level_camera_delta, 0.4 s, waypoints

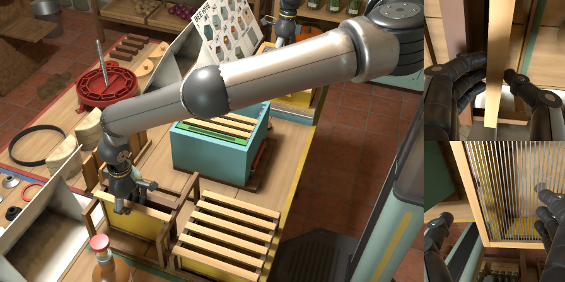R 247 840 1326, -8 98 -16, 45 18 88, 110, tips 0 -65 145, 23 63 147, 0 63 147, -23 63 147. L -230 924 714, 2 100 6, -38 6 -92, 20, tips 0 20 145, 23 -17 146, 0 -17 147, -23 -17 147. Base. Camera 1084, 0 69 72, 100 1 0

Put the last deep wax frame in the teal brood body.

R500500500500500500501t500500500i500500500m500500500r500500500 L500490499500500500482t500480491i500509497m500510496r500510497 B500500500
